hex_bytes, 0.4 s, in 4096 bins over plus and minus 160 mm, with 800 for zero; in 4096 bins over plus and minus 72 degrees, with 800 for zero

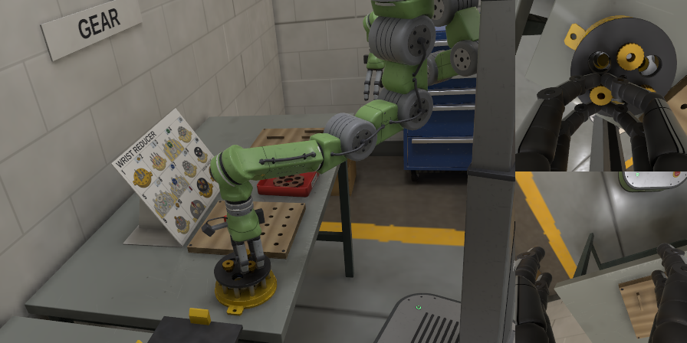R 372 616 1806, 0 100 0, -56 0 -83, 126, tips 18 -74 147, 18 74 147, -18 74 147, -18 -74 147. L -113 696 939, 0 100 0, -29 0 96, 0, tips 19 6 146, 18 -8 146, -18 -6 146, -18 7 146. Base. Camera 761, -6 44 90, 99 14 0

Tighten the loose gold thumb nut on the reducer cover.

8018017FF8008008000008008008008008008008008008008008008008027FE7798037FC341DF380987A81580076A8248007548188008A9819800800800
